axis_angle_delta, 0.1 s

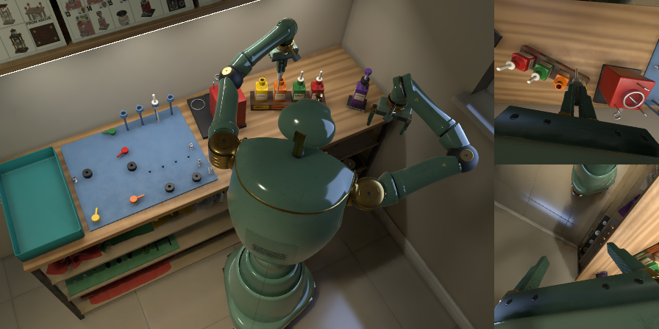R 396 -260 1186, 0 0 -100, 0 100 0, 110. L 602 194 1123, 0 0 -100, -60 80 0, 9. Base. Camera -748 -67 2451, 53 15 -83, 33 -94 4

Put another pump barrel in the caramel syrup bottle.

right position: 0.0 0.0 0.0
left position: 0.0 0.0 0.0; gripper: 0.0
base: 0.9 -0.8 0.0
